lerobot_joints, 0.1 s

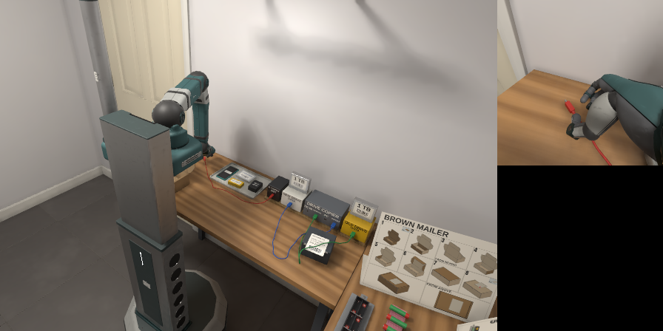R joints -23 79 101 -47 43, 538 235 29, 9 48 -87, 98 -18 0, 17, tips 17 25 107, 17 69 108, 7 44 74. Torso joints 868. Base. Camera -679 -796 1005, 72 43 -54, 54 -84 6
{"j1.pos": -22.5, "j2.pos": 79.4, "j3.pos": 101.3, "j4.pos": -46.9, "j5.pos": 43.1, "grip.pos": 17, "thumb_x.pos": 17.1, "thumb_y.pos": 24.7, "thumb_z.pos": 106.5, "index_x.pos": 16.9, "index_y.pos": 69.4, "index_z.pos": 108.0, "middle_x.pos": 6.7, "middle_y.pos": 43.6, "middle_z.pos": 73.7, "t1.pos": 867.9, "forward.pos": 0.0, "left.pos": 0.0, "turn_left.pos": 0.0}

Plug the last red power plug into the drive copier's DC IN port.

{"j1.pos": -23.7, "j2.pos": 84.2, "j3.pos": 93.2, "j4.pos": -43.8, "j5.pos": 43.9, "grip.pos": 17, "thumb_x.pos": 16.4, "thumb_y.pos": 24.2, "thumb_z.pos": 106.5, "index_x.pos": 16.9, "index_y.pos": 68.5, "index_z.pos": 108.0, "middle_x.pos": 6.7, "middle_y.pos": 43.6, "middle_z.pos": 73.8, "t1.pos": 867.9, "forward.pos": 0.0, "left.pos": 0.0, "turn_left.pos": 0.0}
